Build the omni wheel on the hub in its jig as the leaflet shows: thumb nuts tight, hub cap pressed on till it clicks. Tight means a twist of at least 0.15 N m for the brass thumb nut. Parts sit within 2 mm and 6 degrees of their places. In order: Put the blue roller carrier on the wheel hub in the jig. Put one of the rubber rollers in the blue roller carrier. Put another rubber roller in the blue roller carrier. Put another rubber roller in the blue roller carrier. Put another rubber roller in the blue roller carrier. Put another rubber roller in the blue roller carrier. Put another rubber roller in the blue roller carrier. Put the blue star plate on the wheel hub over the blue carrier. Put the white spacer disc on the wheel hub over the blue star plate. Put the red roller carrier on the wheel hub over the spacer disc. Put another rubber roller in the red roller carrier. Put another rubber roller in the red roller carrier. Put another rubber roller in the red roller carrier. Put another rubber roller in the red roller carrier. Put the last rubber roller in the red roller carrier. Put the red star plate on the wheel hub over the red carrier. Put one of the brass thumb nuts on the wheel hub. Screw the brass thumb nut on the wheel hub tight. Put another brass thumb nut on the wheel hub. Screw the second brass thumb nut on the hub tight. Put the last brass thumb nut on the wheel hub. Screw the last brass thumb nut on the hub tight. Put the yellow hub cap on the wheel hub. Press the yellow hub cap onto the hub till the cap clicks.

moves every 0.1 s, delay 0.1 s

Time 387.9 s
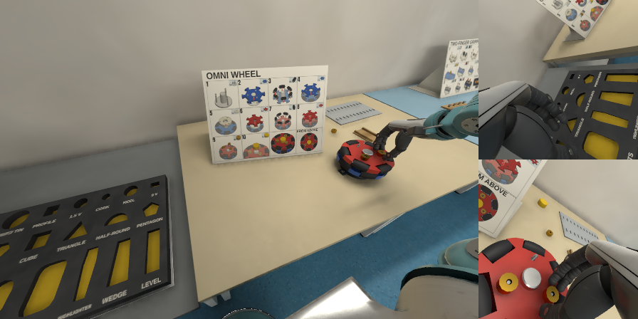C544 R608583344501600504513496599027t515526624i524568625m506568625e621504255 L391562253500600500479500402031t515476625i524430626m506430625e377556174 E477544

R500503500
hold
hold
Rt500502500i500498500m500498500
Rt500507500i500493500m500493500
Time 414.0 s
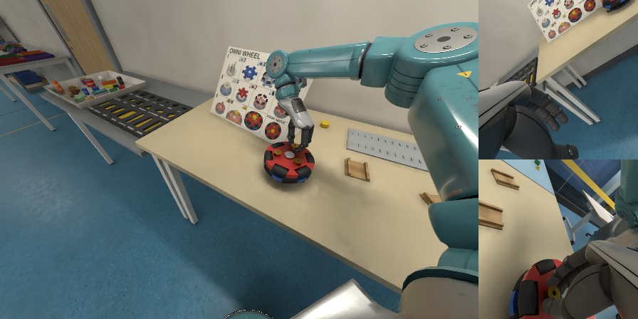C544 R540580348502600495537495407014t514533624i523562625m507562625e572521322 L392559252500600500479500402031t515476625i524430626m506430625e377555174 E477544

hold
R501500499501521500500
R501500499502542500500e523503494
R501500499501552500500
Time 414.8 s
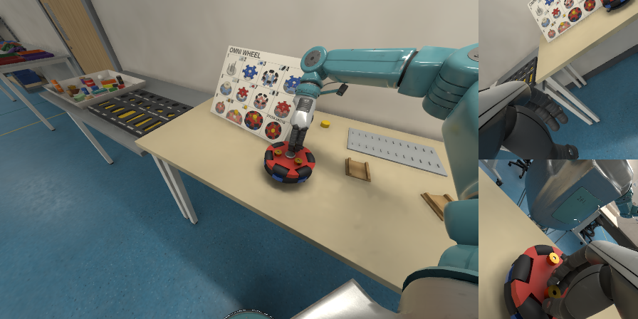C544 R541580347499600497446497416014t515533624i524562625m507562625e589525316 L392559252500600500479500402031t515476625i524430626m506430625e377556173 E477544

R501500499499553501500e546518469 Le501498499
R500499499500553501500
R501500499501553501500
R500500499500552500500
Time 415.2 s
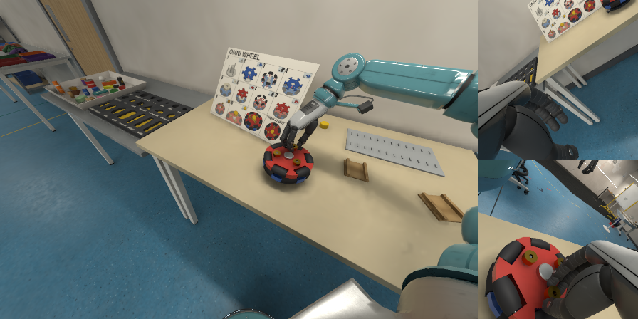C544 R541581348497600499403497477013t514533624i523561625m507562625e608531305 L391560253500600500479500402031t515476625i524430626m506430625e376555174 E477544

R500500499500551500500
R500500499500549501500
R499500499500548501500
R499500499500547501500
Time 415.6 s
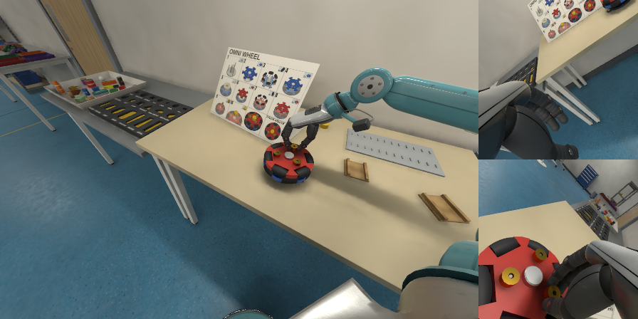C544 R541581348498600501408498539013t515533624i524562625m507562625e619537293 L392560252500600500479500402031t515476625i524430626m506430625e377555174 E477544

R499499499500546500500
R499500500500547500500
R499500500500551500500
R499500500500553500500
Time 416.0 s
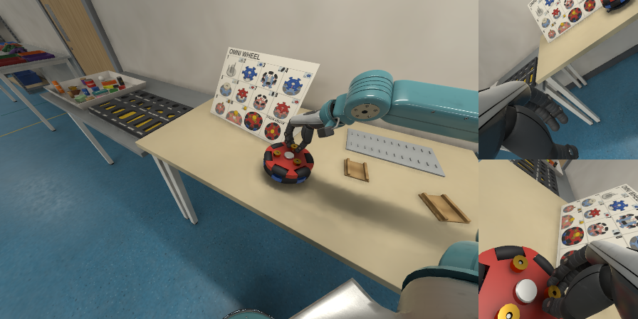C544 R541581347499600503460497592013t514533624i524562625m507562625e619538292 L392560252500600500479500402031t515476625i524430626m506430625e377555174 E477544

R499500501500554499500
R499500501500554499500
R499500501500554499500
R500499501500554499500
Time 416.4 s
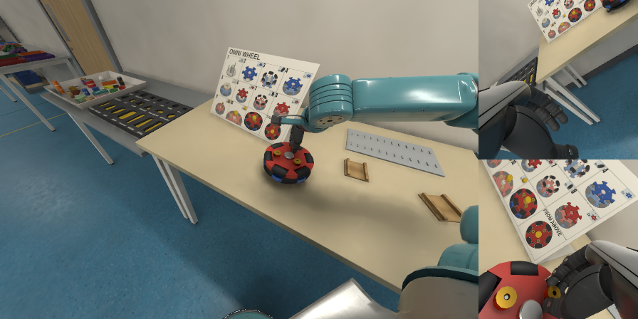C544 R540581347500600503534497594013t514533624i524562625m507562625e606529306 L392560252500600500479500402031t515476625i524430626m506430625e377555174 E477544

R500500501499554498500t505510497i499495499
R500500501499554498500
R500500501499554498500
R500499501500550499500m500497499
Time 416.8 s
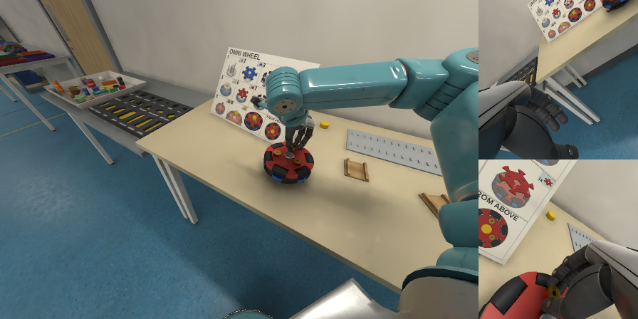C544 R540581348502600501590498544014t515533624i524562625m507562625e588526318 L392560252500600500479500402031t515476625i524430626m506430625e377555174 E477544

R500499501500541499500t503510497
R500499500499528499500e474464496
R501499500499514499500i499496499
hold
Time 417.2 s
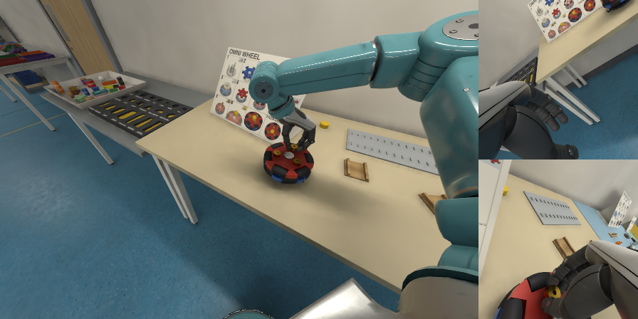C544 R540581348503600500600497495014t515533624i524562625m507562625e576517320 L392560252500600500479500402031t515476625i524430626m506430625e377555174 E477544

hold
Rt502508497m500498499
R501498500499497499500t501504499i500498500m500499500
R501496500499479500500t501500500i500501500m500501500
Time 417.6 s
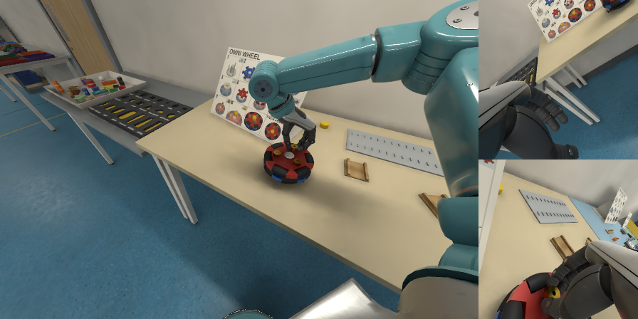C544 R540581348503600500600497494014t516532624i523562626m507562625e574514319 L392560252500600500479500402031t515476625i524430626m506430625e377555174 E477544

R501494500500459500500t500499500i500502500m500502500e520491490
R501495500500449500500t500499500i500503500m500502500e529492486
R501498499500447500500t499499500i500503500m500503500e536499484
R501501499499447500500t499497500i500505500m500505500
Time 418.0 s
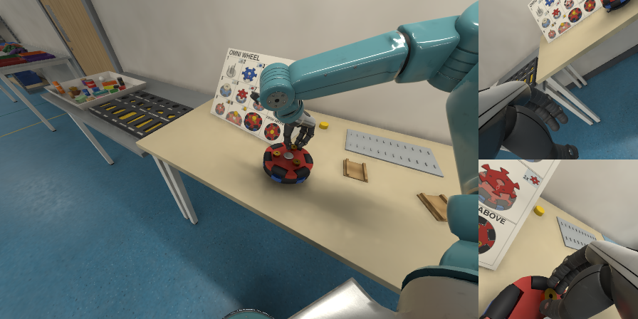C544 R540580348503600501587496548019t516530625i524564626m507564625e581512316 L391561253500600500479500402031t515476625i524430626m506430625e377555174 E477544

R501500499499447500500t499495500e551522479
R500500499500447501500t499496500m500502500e555538476
R501500500500447501500t499498500
R502500500500447500500
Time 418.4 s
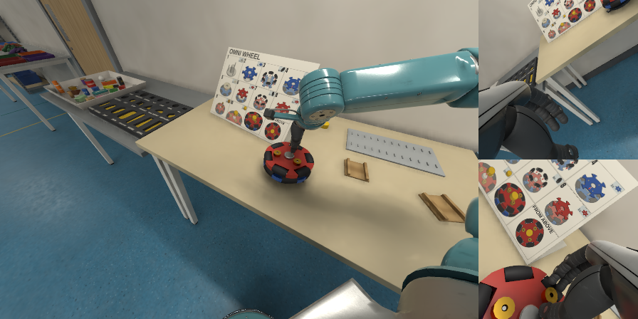C544 R540579348501600502529497596028t515525625i524568626m507568625e601520308 L392560252500600500479500402031t515476625i524430626m506430625e377555174 E477544

R501500500500447500500
R501500500500448501500
R501500501499449501500
R501500501499451501500
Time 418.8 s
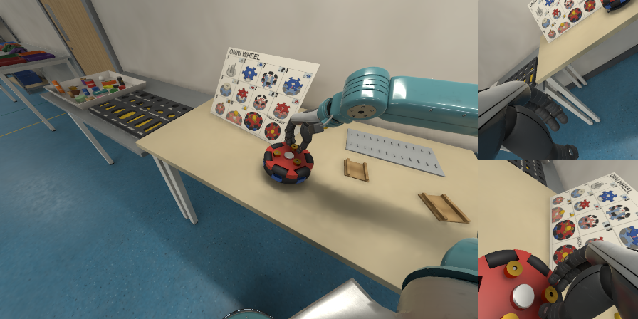C544 R541580347500600503464498593028t515525625i524568626m507568625e617535294 L391560253500600500479500402031t515476625i524430626m506430625e377555174 E477544

R501500501499452501500
R501500501500453501500
R500500502500452501500
R500500502500451501500
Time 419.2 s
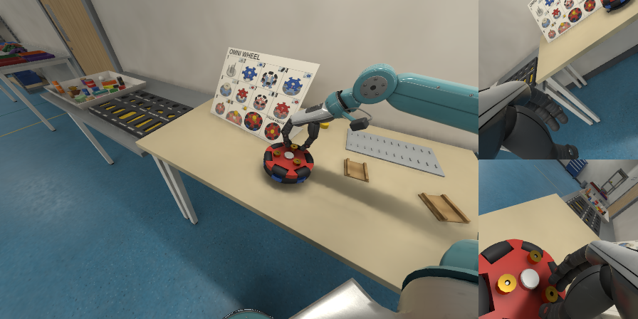C544 R541580348498600501409498542028t515525625i524568626m507568625e619538292 L391560253500600500479500402031t515476625i524430626m506430625e377555174 E477544

R499500501499449501500
R499500500500447500500
R499500500500446500500e464484536
R499500501500446500500
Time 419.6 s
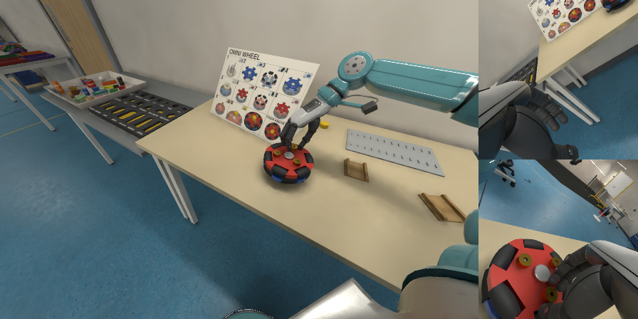C544 R541579348497600499405497470028t515525625i524568626m507568625e610533303 L391560253500600500479500402031t515476625i524430626m506430625e377555174 E477544

R499499501500446500500
R499500500500446500500e454493529
R500501500500447499500 Le500500500
R500501499500447499500e457491520
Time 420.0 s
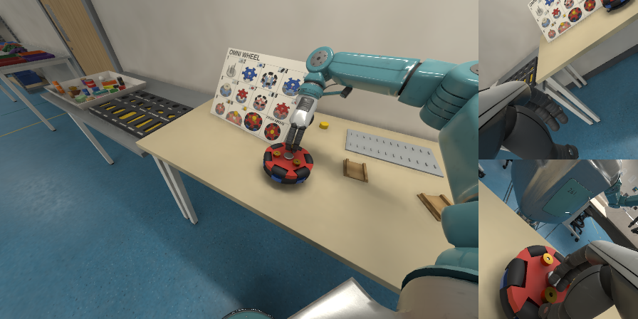C544 R540580349497600497452496412028t515525625i524568626m507568625e593530316 L391561253500600500479500402031t515476625i524430626m506430625e377556174 E477544

R500502501500446498500
R499499501500451499500e468488509
R500503499500461499500e477490505
R501504500501474499500
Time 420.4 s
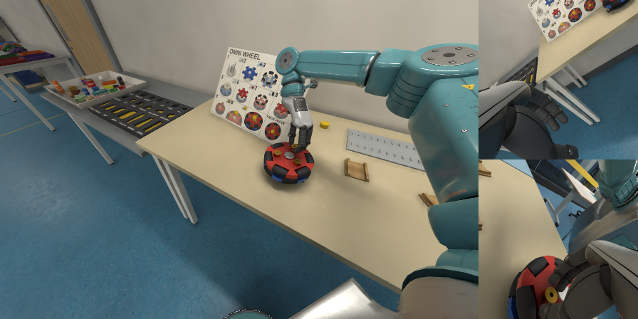C544 R540580348500600495521495402028t515525625i524568626m507568625e578526322 L392560253500600500479500402031t515476625i524430626m506430625e377555174 E477544

R501503501501488499500
hold
hold
R499500500500500500500
Rt500504500i500497500m500498500
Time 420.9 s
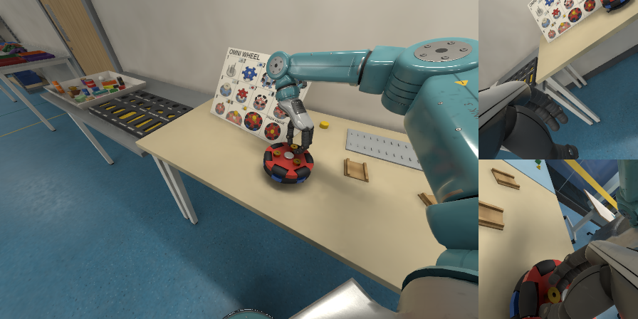C544 R541581348502600496537496407028t515525625i524568626m507568625e574525322 L391560253500600500479500402031t515476625i524430626m506430625e377555174 E477544

R500500500t500507500i500494500m500495500
hold
Rt500505500i500494500m500495500
Rt500503499i500498500m500499500
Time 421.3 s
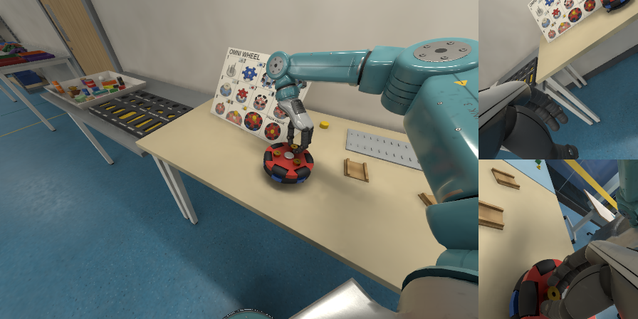C544 R541581348501600496537496407018t515530625i524564626m507564625e574525322 L391560253500600500479500402031t515476625i524430626m506430625e377555174 E477544

Rt501508498i500497499m499498499
R500500500500502500500t501512496i499495498m499496498e500497499
R500500499500519500500
R499500499501539500500t501512496m500496498e518502495
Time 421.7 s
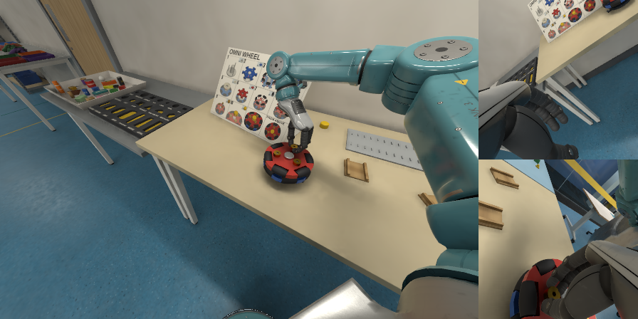C544 R540581348501600496534496406015t515532624i524562625m506562625e574524322 L391560253500600500479500402031t515476625i524430626m506430625e377555174 E477544

R500500499500550500500i499495498
R500500499500553500500e534501487
R500500499500553500500e542506482
R500499499500553500500 Le500500500
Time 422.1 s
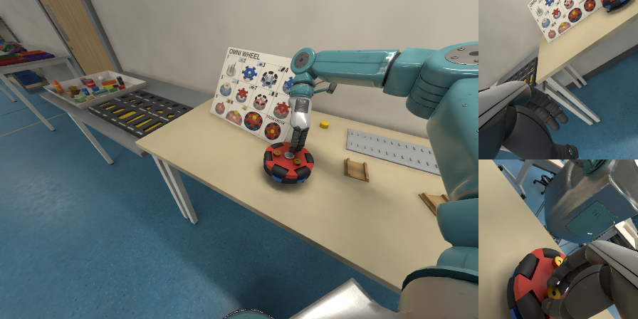C544 R541581348500600497464497407014t515532624i524561625m506562624e584525319 L392560252500600500479500402031t515476625i524430626m506430625e377555174 E477544

R500499499500553501500e547510472
R500499499501554501500
R500500498500554501500
R500499499500553500500
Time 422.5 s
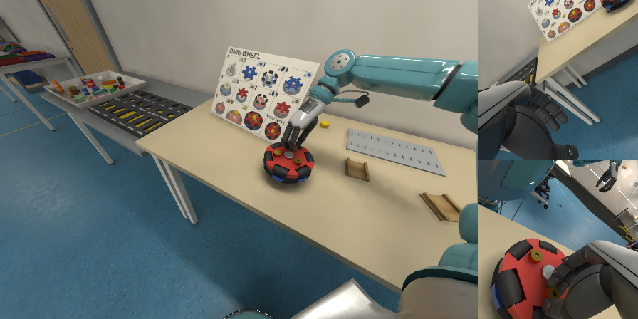C544 R541580348498600499414497449014t514532624i524561625m506562625e603528308 L392559252500600500479500402031t515476625i524430626m506430625e376555174 E477544

R500499499500552500500
R499500499500551501500
R499500499500549501500
R500499500500548501500
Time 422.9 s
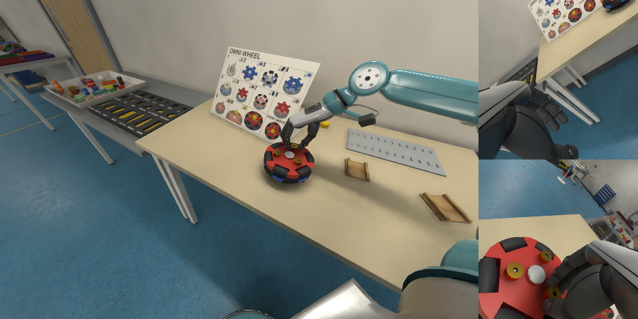C544 R541580347498600501405497530014t514533624i524561625m506563625e617535295 L392559252500600500479500402031t515476625i524430626m506430625e377555174 E477544

R500499500500547500500
R500499500500547500500
R499500500500548500500
R499500500500550500500
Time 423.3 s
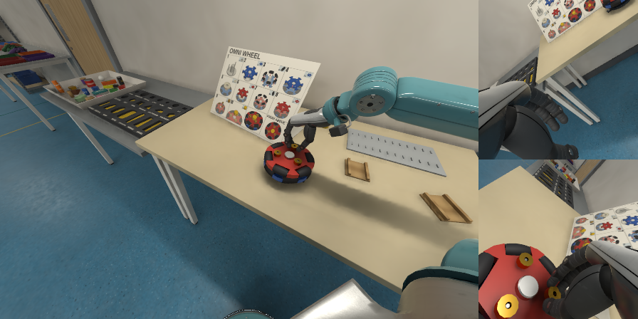C544 R541580347499600502437498577014t514533624i524561625m506563625e620538291 L392559252500600500479500402031t515476625i524430626m506430625e377555174 E477544

R499499501501552500500
R499499501501554500500t503510497m500494498
R500499501501554500500
R500500501500554500500e452471535
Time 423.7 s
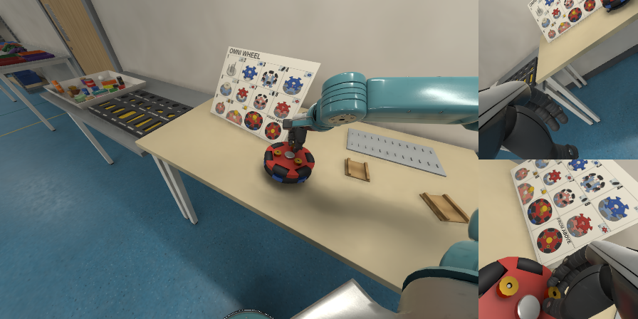C544 R540580347501600503514497599014t515533624i524561625m506563625e610530302 L392559252500600500479500402031t515476625i524430626m506430625e377555174 E477544

R500499501500554500500
R500499500500554499500t502509498i499496499m500495498e451481526
R500500500500553499500t501510497i499495499e453481519
R500500500500553499500e458478512
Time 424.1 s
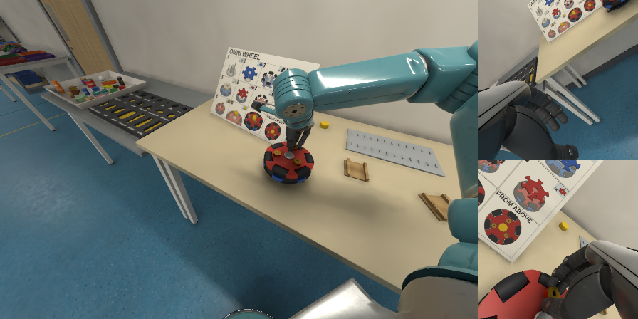C544 R540581348503600501579497561014t516533624i524561625m507563625e591521315 L391560253500600500479500402031t515476625i524430626m506430625e377555174 E477544

R500499500500550500500m499495498e464484508
R500499500501541500500i499495498
R500499500501528500500e485498504
R500499499500514500500
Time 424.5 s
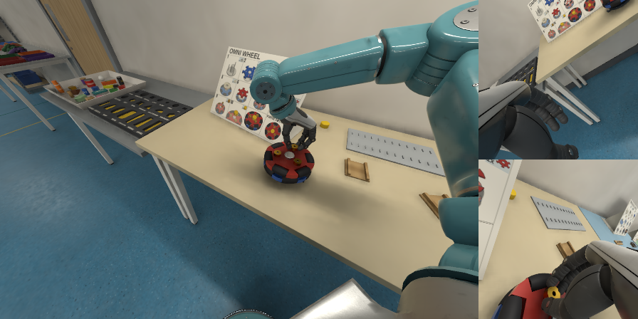C544 R540580348503600500600497501014t516533624i524561625m506563625e576514319 L392560252500600500479500402031t515476625i524430626m506430625e377555174 E477544

Rt500507498i499496499m500496498
hold
Rt500509497
hold
Rt500504499i500498499m500498499
R501498499t500499500i500501500m500501500
R501497498500484500500
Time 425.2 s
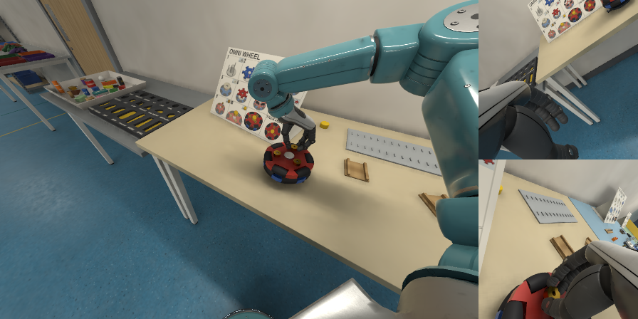C544 R540581348503600500600497493015t516533624i524562625m506563625e574515319 L392560252500600500479500402031t515476625i524430626m506430625e377555174 E477544

R501495499500464500500t500499500i500502500m500502500
R501496499500451500500t500499500i500502500m500503500
R501498499500447500500t500497500i500503500m500504500e534498485
R500500499500446500500i500503500m500502500
